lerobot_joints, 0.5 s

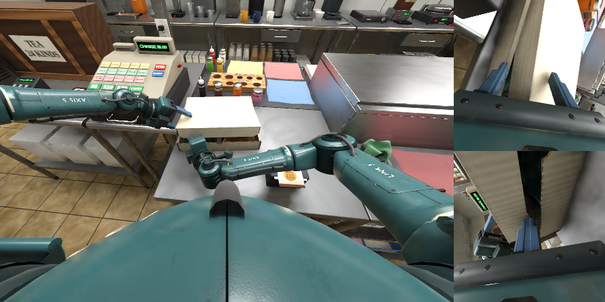R joints 63 8 -102 100 -13 -71 4, 479 124 80, 86 40 -32, -29 -13 -95, 0. L joints 98 49 -122 90 -50 23 29, 572 177 93, 40 -59 -70, 14 -71 69, 71. Torso joints 435. Base. Head 0 52. Camera 103 0 496, 62 0 -79, 0 -100 0
{"right_j1.pos": 62.9, "right_j2.pos": 8.1, "right_j3.pos": -102.4, "right_j4.pos": 100.4, "right_j5.pos": -13.4, "right_j6.pos": -70.5, "right_j7.pos": 4.2, "right_grip.pos": 0, "left_j1.pos": 97.8, "left_j2.pos": 49.2, "left_j3.pos": -122.4, "left_j4.pos": 90.2, "left_j5.pos": -49.9, "left_j6.pos": 22.7, "left_j7.pos": 28.8, "left_grip.pos": 65, "t1.pos": 435.0, "forward.pos": 0.0, "left.pos": 0.0, "turn_left.pos": 0.0, "pan.pos": 0.0, "tilt.pos": 52.0}

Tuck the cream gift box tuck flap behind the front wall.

{"right_j1.pos": 62.8, "right_j2.pos": 7.9, "right_j3.pos": -102.3, "right_j4.pos": 99.0, "right_j5.pos": -13.8, "right_j6.pos": -69.6, "right_j7.pos": 4.4, "right_grip.pos": 0, "left_j1.pos": 96.3, "left_j2.pos": 49.4, "left_j3.pos": -122.1, "left_j4.pos": 89.7, "left_j5.pos": -49.5, "left_j6.pos": 23.1, "left_j7.pos": 27.8, "left_grip.pos": 57, "t1.pos": 434.6, "forward.pos": -0.1, "left.pos": 0.0, "turn_left.pos": 0.0, "pan.pos": -0.1, "tilt.pos": 51.9}
